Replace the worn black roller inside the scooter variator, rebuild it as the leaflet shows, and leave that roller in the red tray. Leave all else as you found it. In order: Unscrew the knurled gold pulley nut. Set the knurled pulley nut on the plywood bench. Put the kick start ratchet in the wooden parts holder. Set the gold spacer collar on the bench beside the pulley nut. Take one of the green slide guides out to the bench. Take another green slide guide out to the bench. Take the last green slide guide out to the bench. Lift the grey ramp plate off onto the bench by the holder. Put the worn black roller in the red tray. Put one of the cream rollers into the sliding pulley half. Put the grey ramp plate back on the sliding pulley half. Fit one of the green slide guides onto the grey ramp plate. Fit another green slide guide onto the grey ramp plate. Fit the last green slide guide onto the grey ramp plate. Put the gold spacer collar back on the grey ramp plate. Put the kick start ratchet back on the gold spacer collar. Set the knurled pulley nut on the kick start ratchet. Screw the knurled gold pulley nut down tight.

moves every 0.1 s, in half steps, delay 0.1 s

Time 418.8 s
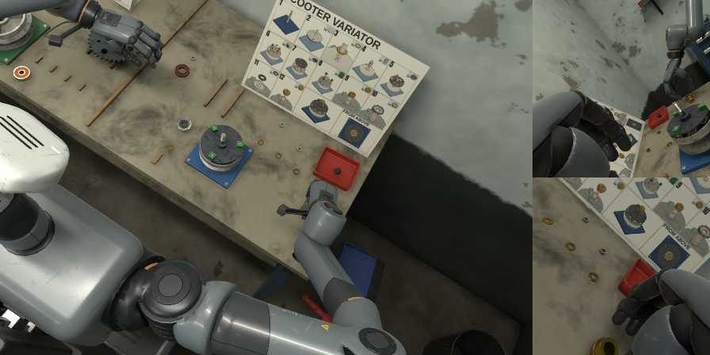C565 R577761346500600500536500593039t517519623i526575624m506574625r487540567e568660251 L470728419552584487418554521031t517477623i526430624m506429625r485429621e356686382

R502502500
R500504500
R500508500
R500512500
R500514498
R500512500
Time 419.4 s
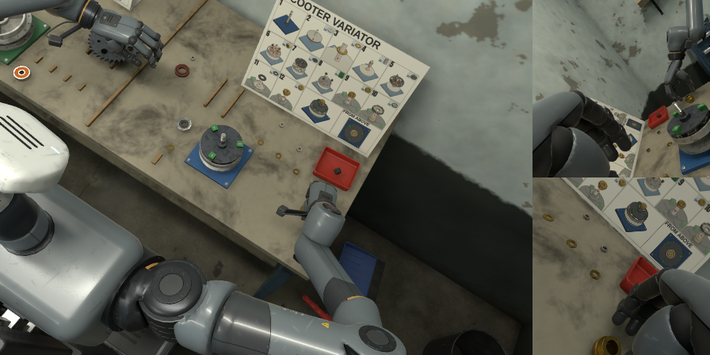C565 R577764346500600500536500593039t517519623i526575624m506574625r487540567e569661252 L470728419552584487418554521031t517477623i526430624m506429625r485429621e356686382

R500510500
R500506500
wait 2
Rt500503500i500498500m500497500
Rt500505500i500496500m500495500
Ri500496500m500495500
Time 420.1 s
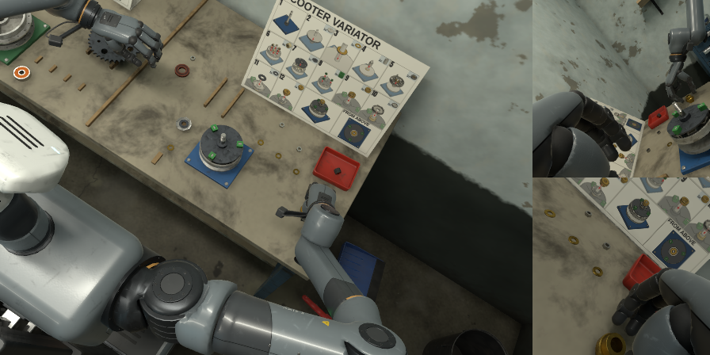C565 R578765346500600500536500593038t517519623i526574624m506574625r487540567e569662253 L470728419552584487418554521031t517477623i526430624m506429625r485429621e356686382

Rt500504500i500496500m500495500
Rt500504500i500496500m500495500
Ri500496500m500495500
Rt500504500i500496500m500494500
Rt500504500i500496500m500494500
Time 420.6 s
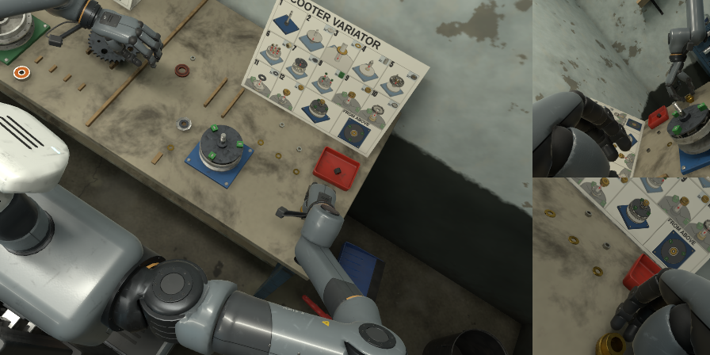C565 R578765346500600500536500593025t517525623i525568624m506566625r487540567e569662253 L470728419552584487418554521031t517477623i526430624m506429625r485429621e356686382

Rt500504500i500496500m500494500
Rt500504500i500496500m500500499
Rt500501500i500501500m500498499
Rt500505499i500499500m500497499r500500499
Rt501507498i500497499m500495499r500500497
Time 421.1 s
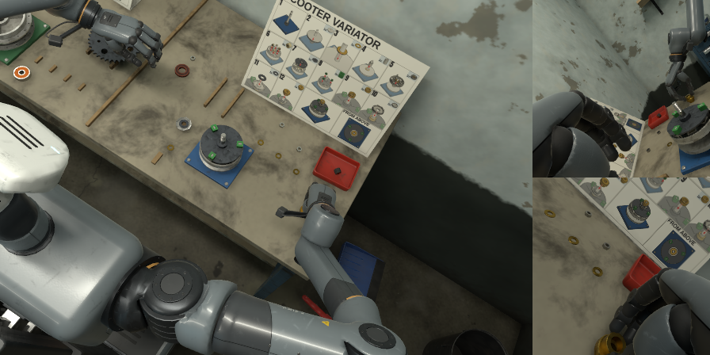C565 R578765346500600500536500593018t517528624i525565625m506562625r487540567e569662253 L470728419552584487418554521031t517477623i526430624m506429625r485429621e356686382

hold
Rt501507498i500495499m500494498r500500497
Rr500500497
Rr500500497
Rm500496499r500500497
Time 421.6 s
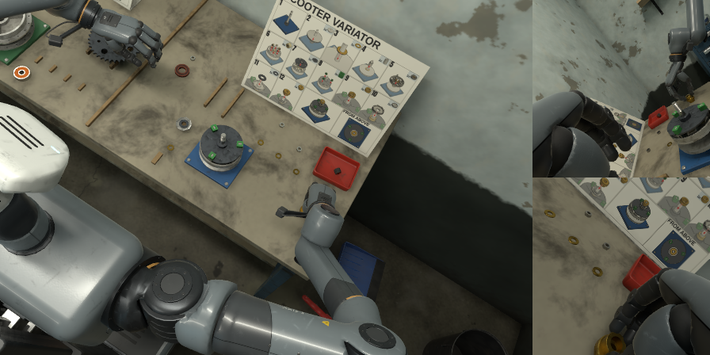C565 R578765346500600500536500593016t517529623i525564625m506560625r487540563e569662253 L470728419552584487418554521031t517477623i526430624m506429625r485429621e356686382

R500490500
R500478500t500508498r500500497
R496464502
R490456505
R475456516m500496498r500501498
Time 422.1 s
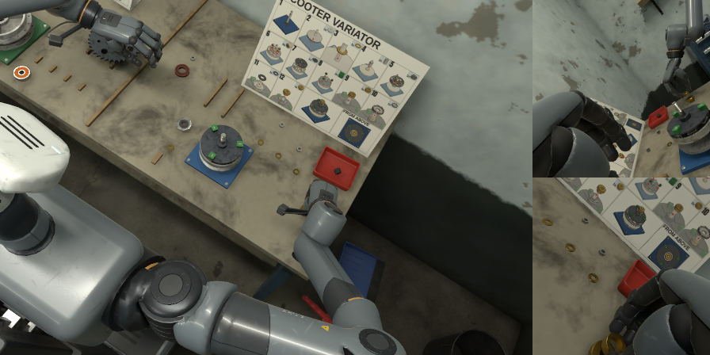C565 R577760346500600500536500593016t517529623i525564625m506560625r487540559e568660251 L470728419552584487418554521031t517477623i526430624m506429625r485429621e356686382

R462458525
R453458530
R451460530r500501499
R451460530
R451460530t501509498r500501499
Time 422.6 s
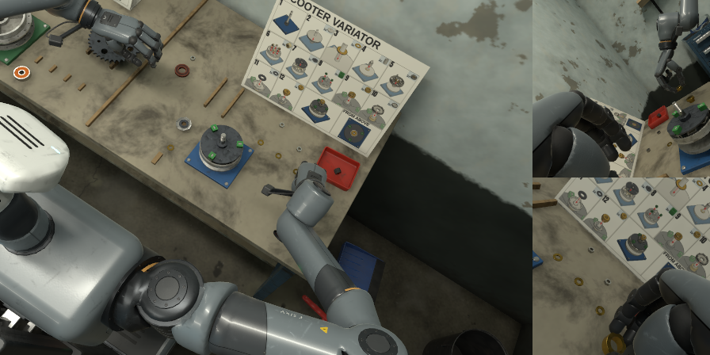C565 R566749353500600500536500593016t516529623i525564625m506560625r487542557e567657251 L470728419552584487418554521031t517477623i526430624m506429625r485429621e356686382

R451462530m500495498
R449462530
R449462532i500495498
R449464532
R445474534t501510498
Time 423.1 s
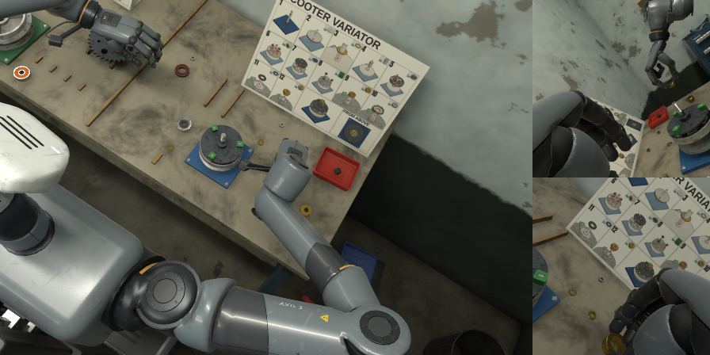C565 R552738361500600500536500593016t517529623i525563624m506560625r486543556e569655257 L470728419552584487418554521031t517477623i526430624m506429625r485429621e356686382

R443482536
R443490536
R441492535
R441494535
R439492535
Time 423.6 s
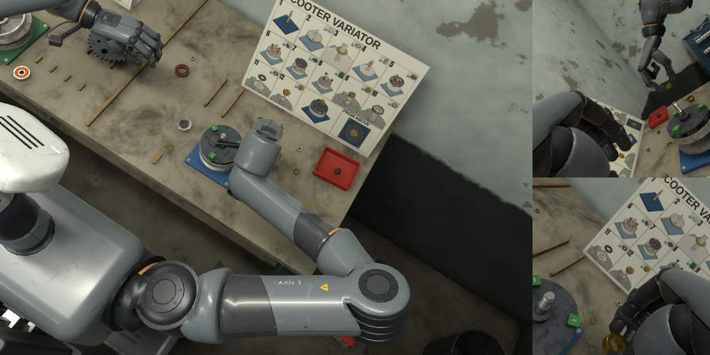C565 R537734371500600500536500593016t517529624i525563624m506560625r486543556e570654272 L470728419552584487418554521031t517477623i526430624m506429625r485429621e356686382

R441492535
R443494534e491494565
R452502528e489496559
R462512523
R477518514
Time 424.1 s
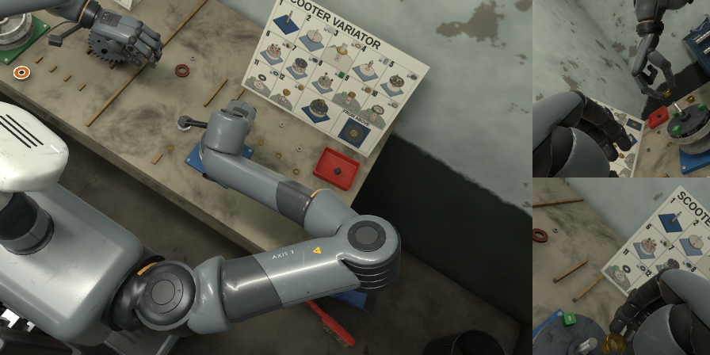C565 R522734379500600500536500593015t517529624i525563624m506560625r486543556e569653290 L470728419552584487418554521031t517477623i526430624m506429625r485429621e356686382

R488518505
R496510502502500500500
hold
R500500498
hold
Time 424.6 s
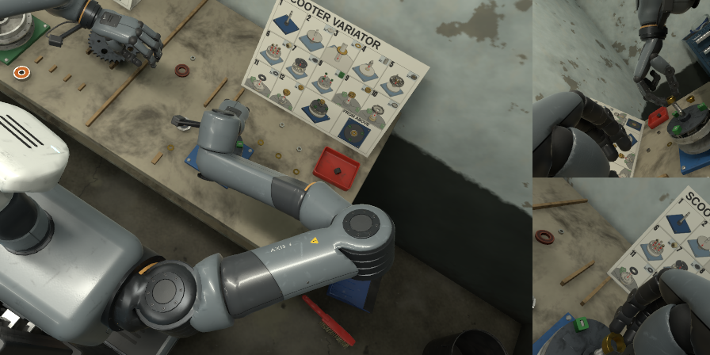C565 R520737381500600500536500593015t517529624i525563624m506560625r486543556e568656295 L470728419552584487418554521031t517477623i526430624m506429625r485429621e356686382

hold
hold
R502504500
R502508498
hold
hold
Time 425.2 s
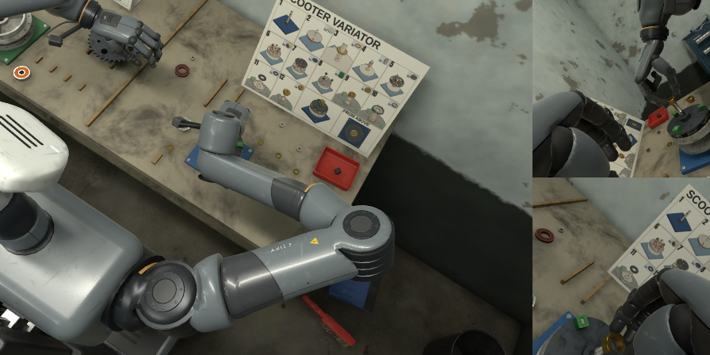C565 R520738381500600500536500593015t517529624i525563624m506560625r486543556e568656294 L470728419552584487418554521031t517477623i526430624m506429625r485429621e356686382

hold
R500502500
R500504500
R500506500
R500508500
R500508500
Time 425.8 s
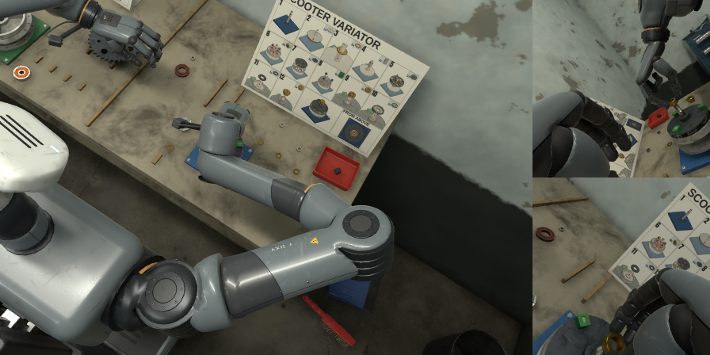C565 R520739381500600500536500593015t517529624i525563624m506560625r486543556e568657295 L470728419552584487418554521031t517477623i526430624m506429625r485429621e356686382

R500508500
R500506500
R500506500
R500506500t502511497
R500508500
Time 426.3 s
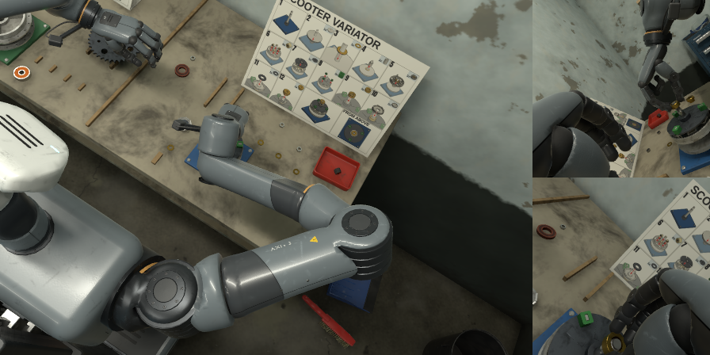C565 R520741381500600500536500593015t517529624i525563624m506560625r486543556e568658295 L470728419552584487418554521031t517477623i526430624m506429625r485429621e356686382

R500508500
R500508500
R500506500
R500506500
R500506500
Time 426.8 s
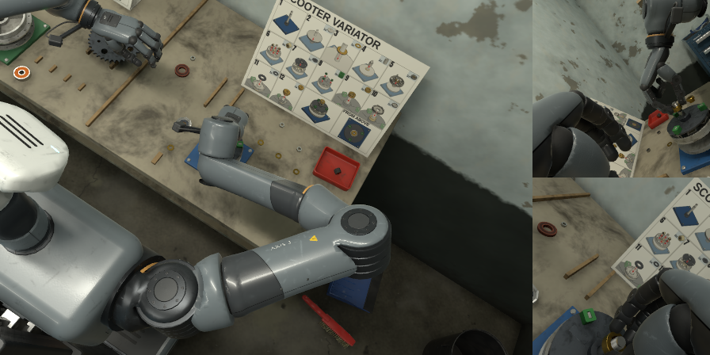C565 R520743381500600500536500593015t517530623i525564624m506560625r486543556e569659296 L470728419552584487418554521031t517477623i526430624m506429625r485429621e356686382

hold
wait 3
R500502500
hold
R500504498
Rt500510497
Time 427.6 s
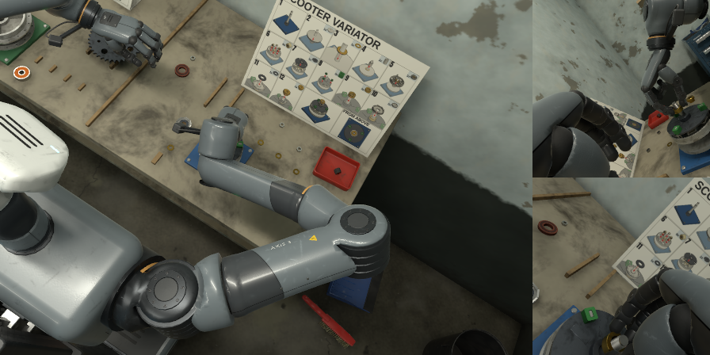C565 R520744381500600500536500593015t517530623i525564624m506560625r486543556e569660296 L470728419552584487418554521031t517477623i526430624m506429625r485429621e356686382

R500504500
hold
R500504500
hold
R500504500
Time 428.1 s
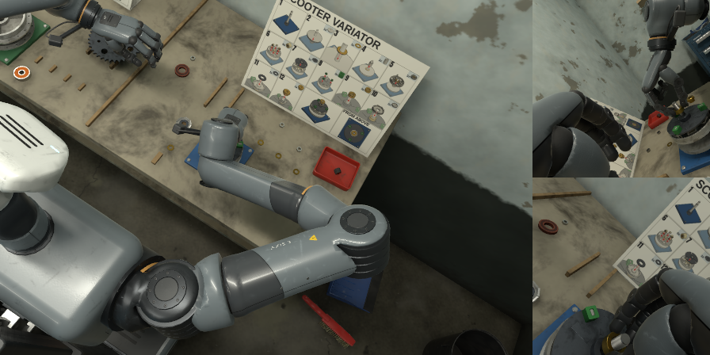C565 R520745381500600500536500593015t517530623i525564624m506560625r486543556e569661296 L470728419552584487418554521031t517477623i526430624m506429625r485429621e356686382

hold
R500504500
hold
R500504500
R500504500
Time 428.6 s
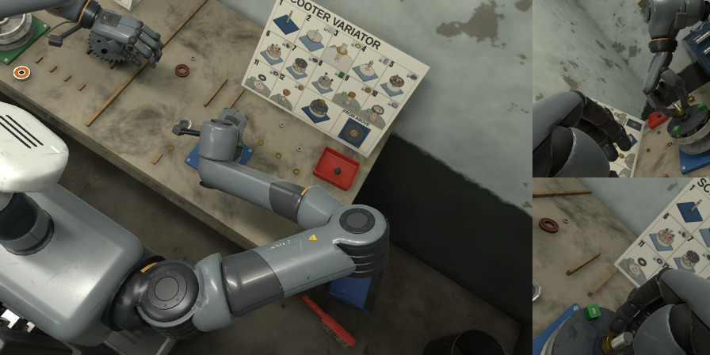C565 R520746381500600500536500593015t517530623i525564624m506560625r486543556e569662297 L470728419552584487418554521031t517477623i526430624m506429625r485429621e356686382

hold
R500502500
R500504500
Re498494504
R500504500
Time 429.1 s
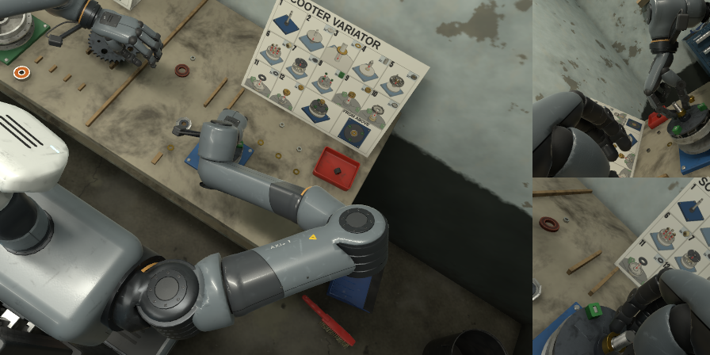C565 R520747381500600500536500593015t517530623i525564624m506560625r486543556e569662297 L470728419552584487418554521031t517477623i526430624m506429625r485429621e356686382

hold
R500502500
R500502500
hold
hold
Rt501505499i500497500m500498499
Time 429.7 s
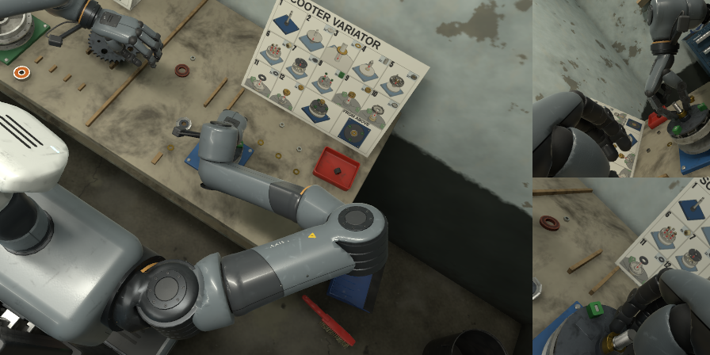C565 R520748381500600500536500593015t517530623i525564624m506560625r486543556e568662297 L470728419552584487418554521031t517477623i526430624m506429625r485429621e356686382

Rt500499500i500499500m500499500
Ri500501500m500501500
Rt500499500i500502500m500502500
Rt500499500i500503500m500503500
Rt500498500i500503500m500503500
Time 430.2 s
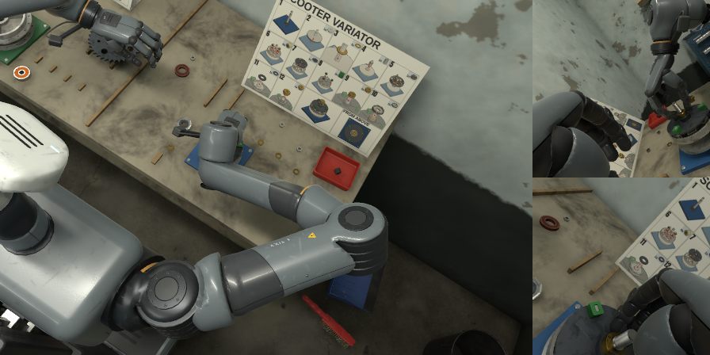C565 R520748381500600500536500593019t517527623i525565625m506561625r486543556e568662297 L470728419552584487418554521031t517477623i526430624m506429625r485429621e356686382

Rt500494500i501506500m500510500r500499504
Rt500495500i500504500r500499505
Rt500497500m500506500r500499505
Ri500501500r500499506
Rr500499505
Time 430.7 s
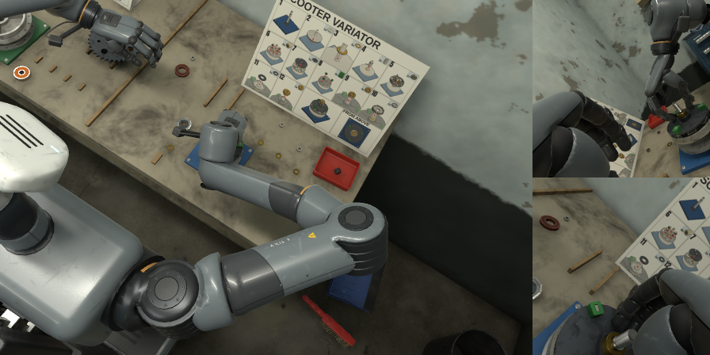C565 R520748381500600500536500593032t516522623i526571625m506571625r487541561e568662297 L470728419552584487418554521031t517477623i526430624m506429625r485429621e356686382

Rr500499504
Rr500500502
hold
Rr500500501
R500498500
R500492500
R500484500
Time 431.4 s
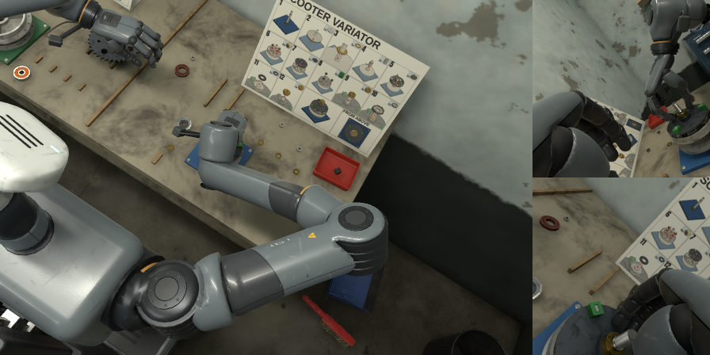C565 R520747381500600500536500593032t516522623i526571625m506571625r487540567e568662297 L470728419552584487418554521031t517477623i526430624m506429625r485429621e356686382

R500478498
R500474498
R498470500
R498468500
R500470500
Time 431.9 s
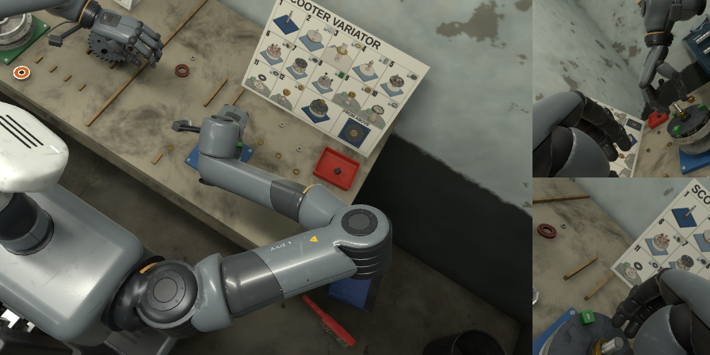C565 R520741381500600500536500593032t516522623i526571625m506571625r487540567e568658295 L470728419552584487418554521031t517477623i526430624m506429625r485429621e356686382

R500476500
R500484500
R500490500
hold
hold
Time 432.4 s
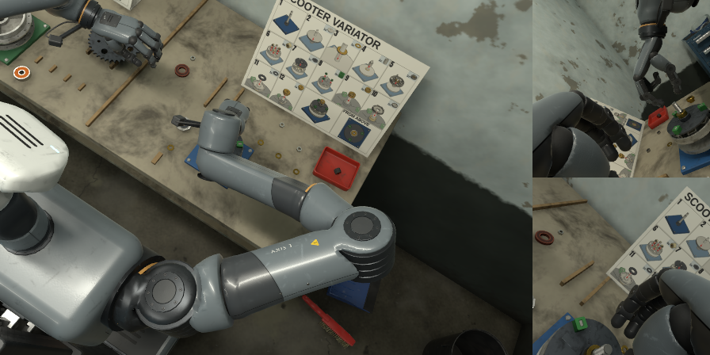C565 R520736381500600500536500593032t516522623i526571625m506571625r487540567e568656294 L470728419552584487418554521031t517477623i526430624m506429625r485429621e356686382

hold
R492498505t500495500i501505500m500506500
R483494515t500489500i501511500m500511500
R470492524t500489500i501511500m500511500e485490537
R462494529
R455502535
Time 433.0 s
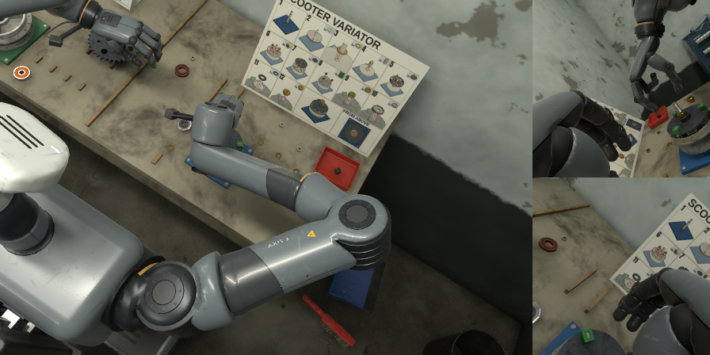C565 R515735384500600500536500593052t516513624i527581625m506582625r487540567e567655298 L470728419552584487418554521031t517477623i526430624m506429625r485429621e356686382

R453512538
R453524540
R455532539e467520562
R453534538e463520559
R453534538
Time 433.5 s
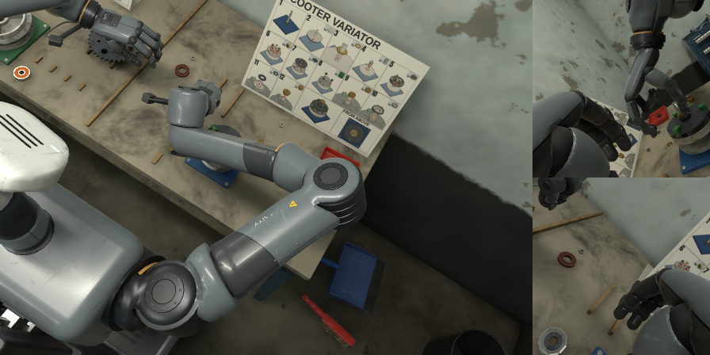C565 R503740395500600500536500593055t516511623i527583625m506583625r487540567e559658314 L470728419552584487418554521031t517477623i526430624m506429625r485429621e356685382

R461540531
R472546524
R485558513
R494564504e487540517
R498560500e491534511
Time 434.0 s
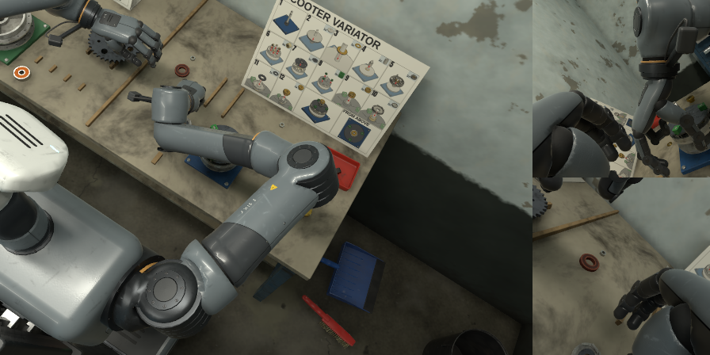C565 R495754401500600500536500593055t516511623i527583625m506583625r487540567e551667326 L470728419552584487418554521031t517477623i526430624m506429625r485429621e356686382

R500554500e493532509
R500540500
R500530498
R500516498
hold
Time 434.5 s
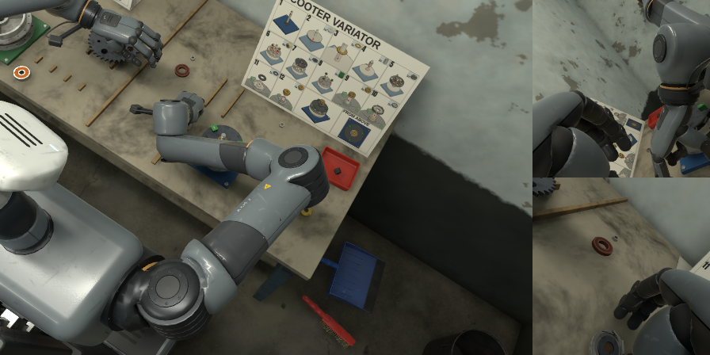C565 R494765401500600500536500593055t516511623i527583625m506583625r487540567e549675328 L470728419552584487418554521031t517477623i526430624m506429625r485429621e356685382

hold
R500502500
R500506500
R500510500
R500512500
R500512500
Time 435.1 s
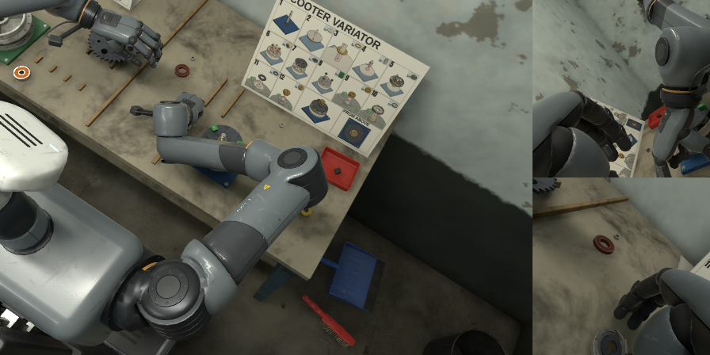C565 R494766402500600500536500593055t516511623i527583625m506583625r487540567e549677328 L470728419552584487418554521031t517477623i526430624m506429625r485429621e356685382

R500512500
R500510500
R500506500
hold
hold
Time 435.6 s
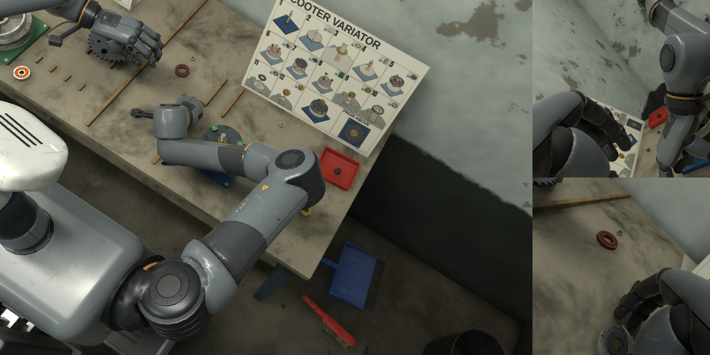C565 R494769402500600500536500593055t516511623i527583625m506583625r487540567e549679328 L470728419552584487418554521031t517477623i526430624m506429625r485429621e356685382

hold
Rt500506500i500495500m500495500
hold
Ri500495500m500495500
Rt500504500i500495500m500494500
Rt500504500i500495500m500494500
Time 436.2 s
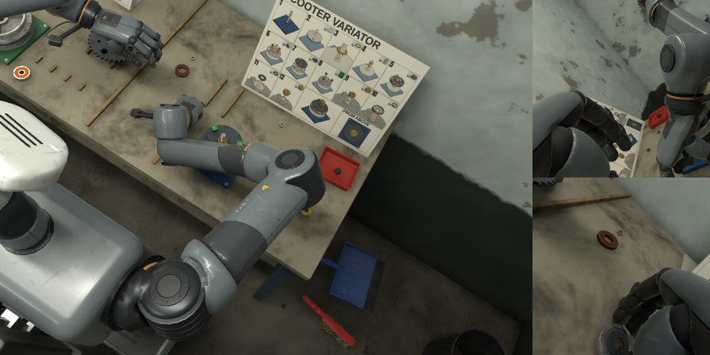C565 R494769402500600500536500593045t516516624i526578625m506578625r487540567e549679328 L470728419552584487418554521031t517477623i526430624m506429625r485429621e356685382

Ri500495500m500494500
Rt500504500i500495500m500494500
Rt500499500i500495500m500499500
Rt501502500i500499500m500498499
Rt501507499i500499500m500497499r500500498
Rt501511498i500498499m500496498r500500497
